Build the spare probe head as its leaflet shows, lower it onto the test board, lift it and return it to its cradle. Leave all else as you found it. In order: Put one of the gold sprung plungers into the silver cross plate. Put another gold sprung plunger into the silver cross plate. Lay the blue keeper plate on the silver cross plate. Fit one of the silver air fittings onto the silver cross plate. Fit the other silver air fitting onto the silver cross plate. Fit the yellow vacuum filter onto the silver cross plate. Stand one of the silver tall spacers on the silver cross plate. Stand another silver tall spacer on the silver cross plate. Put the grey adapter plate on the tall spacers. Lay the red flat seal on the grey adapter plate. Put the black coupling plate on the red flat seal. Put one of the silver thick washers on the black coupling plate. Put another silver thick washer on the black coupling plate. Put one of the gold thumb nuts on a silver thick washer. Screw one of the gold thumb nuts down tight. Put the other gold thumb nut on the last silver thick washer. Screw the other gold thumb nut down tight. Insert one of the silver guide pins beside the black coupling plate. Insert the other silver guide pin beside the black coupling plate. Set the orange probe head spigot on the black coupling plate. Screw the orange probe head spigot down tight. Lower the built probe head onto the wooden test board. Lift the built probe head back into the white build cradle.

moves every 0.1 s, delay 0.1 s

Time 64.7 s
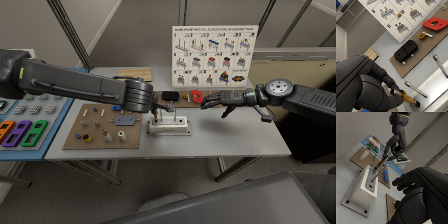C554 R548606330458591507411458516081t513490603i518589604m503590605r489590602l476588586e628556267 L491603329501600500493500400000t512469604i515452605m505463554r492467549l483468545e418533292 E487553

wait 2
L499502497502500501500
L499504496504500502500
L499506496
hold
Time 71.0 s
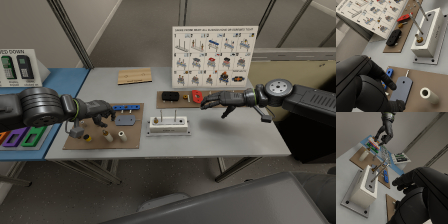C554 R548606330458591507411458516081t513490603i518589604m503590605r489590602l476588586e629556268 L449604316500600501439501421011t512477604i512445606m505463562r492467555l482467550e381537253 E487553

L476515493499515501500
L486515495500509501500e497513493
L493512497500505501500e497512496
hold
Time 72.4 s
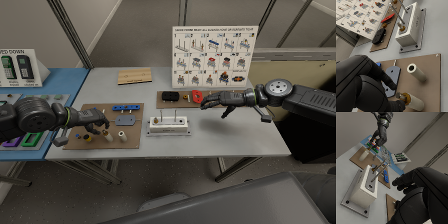C554 R548606330458591507411458516081t513490603i518589604m503590605r489590602l476588586e628556268 L442614314500600499427500431011t512477604i512445606m505463562r492467555l482467550e377546247 E487553

L500507499
hold
hold
hold
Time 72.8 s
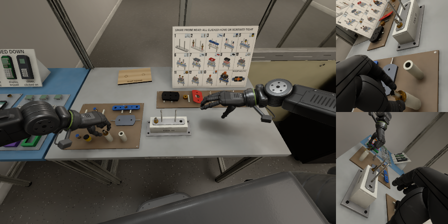C554 R548606330458591507411458516081t513490603i518589604m503590605r489590602l476588586e628556268 L442616314500600499427500432011t512477604i512445606m505463562r492467555l482467550e378547247 E487553

hold
Lt500494500i501506500
hold
Li501506500
Lt500495500i500506500
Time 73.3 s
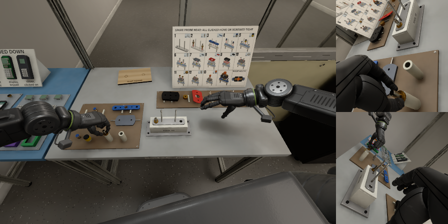C554 R548606330458591507411458516081t513490603i518589604m503590605r489590602l476588586e628556268 L442616314500600499427500432003t512472605i513450606m505463562r492467555l482467550e378547247 E487553

Lt500495500i500506500
Lt500497500i500502500
Lt500495498i501507497
Lt501489496i502513495m500500497r499499498l500500498
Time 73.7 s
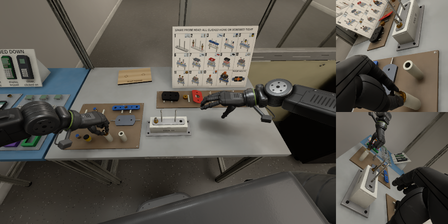C554 R548606330458591507411458516081t513490603i518589604m503590605r489590602l476588586e628556268 L442616314500600499427500432001t512471605i513451607m505463562r492467555l482467550e378547247 E487553

Lt502485494i503517493r500500497
Li503515493l501500498
Lt502484494i503516493m500500497r500500498l501499498
Lr500500498
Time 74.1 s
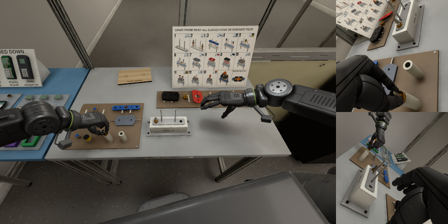C554 R548606330458591507411458516081t513490603i518589604m503590605r489590602l476588586e628556268 L442616314500600499427500432000t512470604i514453605m505463560r492467552l482467548e378547247 E487553

Lm500500497r500500498l500500498
Lt502487495i502513495m500500497r500500498l500500498
Lt501491497i501509497r500500498
Lt501493498i501508498m500500498l500500498
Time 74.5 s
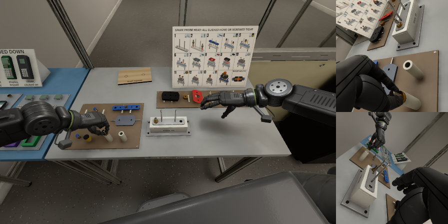C554 R548606330458591507411458516081t513490603i518589604m503590605r489590602l476588586e628556268 L442616314500600499427500432000t512470604i514453605m505463556r492467550l482466545e378547247 E487553

Lm500500498r500499499l501501500
hold
hold
Ll501501501
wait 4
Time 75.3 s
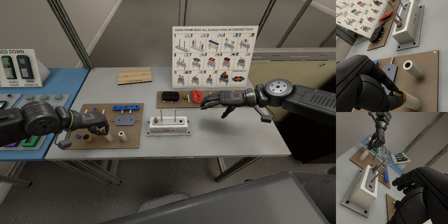C554 R548606330458591507411458516081t513490603i518589604m503590605r489590602l476588586e628556268 L442616314500600499427500432000t512470604i513453606m505463554r492466549l483468546e378547247 E487553

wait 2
L499496499
L499490499
L499482499
L500475499
L500466499
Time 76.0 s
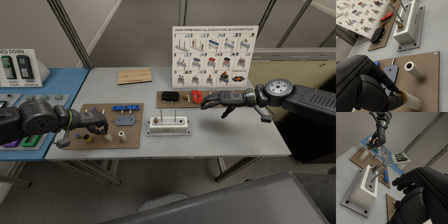C554 R548606330458591507411458516081t513490603i518589604m503590605r489590602l476588586e628556267 L442614314500600499427500432000t512471604i513453606m505463554r492466549l483468546e377546246 E487553

L502460497e500486493
L512457490
L526458482
L542463480
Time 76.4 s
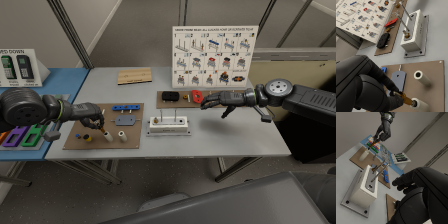C554 R548606330458591507411458516081t513490603i518589604m503590605r489590602l476588586e629556268 L443602313500600500427500431000t512471605i513453606m505463554r492466549l483468546e377542244 E487553

L555468485
L563475492e524469547
L568481499
L569486503
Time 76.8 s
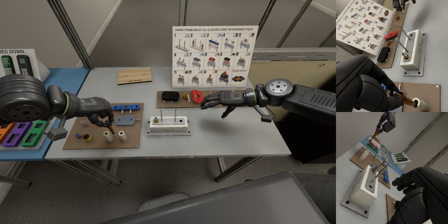C554 R548606330458591507411458516081t513490603i518589604m503590605r489590602l476588586e629556268 L458591309500600500427500431000t512471605i513453606m505463554r492466549l483468546e381535251 E487553

L570489507
L570493510
L570497513e556485557
L569501516e560491553
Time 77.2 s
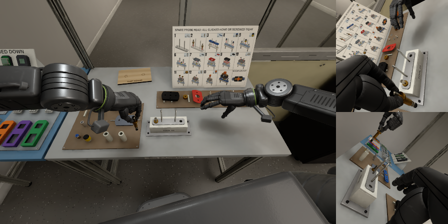C554 R548606330458591507411458516081t513490603i518589604m503590605r489590602l476588586e628556267 L480587310499600499427499432000t512471605i513453606m505463554r492466549l483468546e394526271 E487553

L568505520e562497548
L564511523e560506543
L559516526500500498500e557512537
L548522527
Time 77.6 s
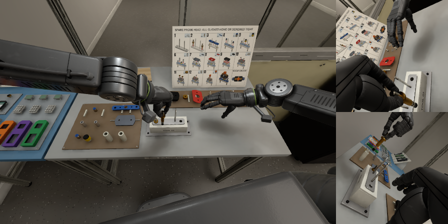C554 R548606330458591507411458516081t513490603i518589604m503590605r489590602l476588586e628556267 L502589316499600499427499432000t512471605i513453606m505463554r492466549l483468546e414524287 E487553

L536526527
L522527525
L511526521
L503521514
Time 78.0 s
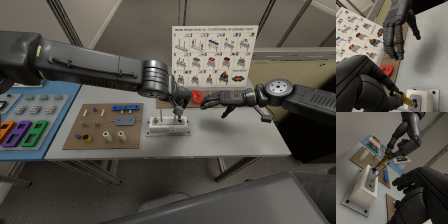C554 R548606330458591507411458516081t513490603i518589604m503590605r489590602l476588586e628556267 L516596325500600498427499432000t512471605i513453606m505463554r492466549l483468546e428530295 E487553

L500517507
hold
hold
L499501499
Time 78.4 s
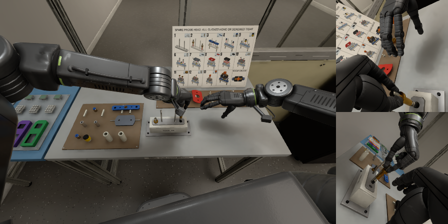C554 R548606329458591507411458516081t513490603i518589604m503590605r489590602l476588586e628556267 L517602329501600498427499432000t512471605i513453606m505463554r492466549l483468546e430535297 E487553

hold
hold
hold
L498501499502500499500
L498503498504500497500
